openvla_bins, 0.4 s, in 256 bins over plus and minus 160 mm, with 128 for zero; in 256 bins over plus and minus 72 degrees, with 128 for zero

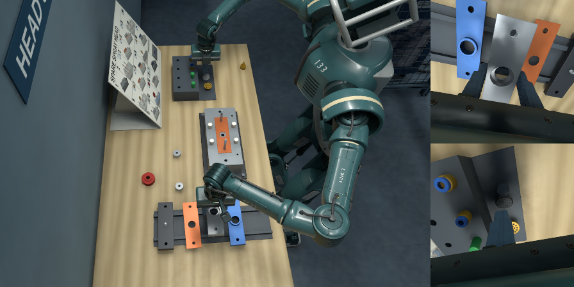R -41 -297 1549, -5 56 83, 99 -5 9, 0. L -4 206 1175, -5 56 83, -99 5 -9, 48. Base. Camera 1179, 5 -56 -83

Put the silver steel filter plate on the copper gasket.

128 128 128 128 128 128 1 136 53 136 128 128 128 88 128 128 128
